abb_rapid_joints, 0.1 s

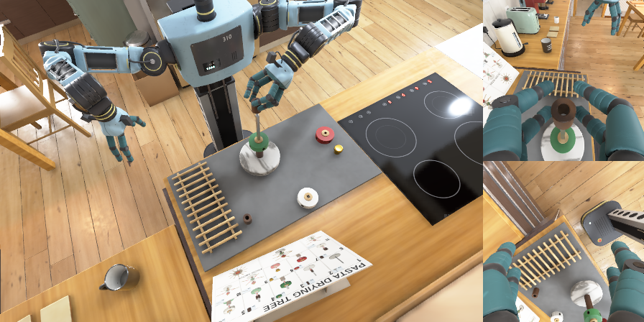R joints 37 114 -16 119 119 -100 -126, 315 -407 313, -1 1 -100, -84 55 1, 112, tips 19 -66 131, 19 66 131, -19 66 131, -19 -66 131. L joints 99 51 -78 115 -55 48 -115, 427 -14 377, 9 -86 -50, -100 -10 0, 22, tips 19 19 131, 19 -19 131, -19 -21 131, -19 21 131. Torso joints 780. Base. Camera 886 -229 939, -46 14 -88, 44 89 -9
T_ROB_R: MoveAbsJ [37.4,114.1,-16.1,119.4,119.1,-100.3,-125.9], vmax, fine, tool0;
T_ROB_R: g_MoveTo 111.7;
T_ROB_R: Set_thumb [18.6,-65.9,131.1];
T_ROB_R: Set_index [18.6,65.8,131.2];
T_ROB_R: Set_middle [-18.6,65.7,131.2];
T_ROB_R: Set_ring [-18.6,-65.8,131.2];
T_ROB_L: MoveAbsJ [99.4,51.1,-78.4,114.5,-54.7,48.0,-114.5], vmax, fine, tool0;
T_ROB_L: g_MoveTo 21.9;
T_ROB_L: Set_thumb [18.6,19.0,131.2];
T_ROB_L: Set_index [18.6,-19.1,131.2];
T_ROB_L: Set_middle [-18.6,-20.8,131.4];
T_ROB_L: Set_ring [-18.6,21.0,131.4];
Set_torso [779.8];
Set_base [0.0,0.0,0.0];

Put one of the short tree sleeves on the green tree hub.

T_ROB_R: Set_index [18.6,65.7,131.2];
T_ROB_R: Set_ring [-18.6,-65.7,131.2];
T_ROB_L: MoveAbsJ [98.4,51.8,-79.6,115.7,-55.7,46.7,-115.3], vmax, fine, tool0;
T_ROB_L: g_MoveTo 22.2;
T_ROB_L: Set_thumb [18.6,19.1,131.3];
T_ROB_L: Set_index [18.6,-19.4,131.3];
T_ROB_L: Set_middle [-18.6,-4.8,126.3];
T_ROB_L: Set_ring [-18.6,4.0,126.4];
Set_base [-0.1,0.1,0.0];
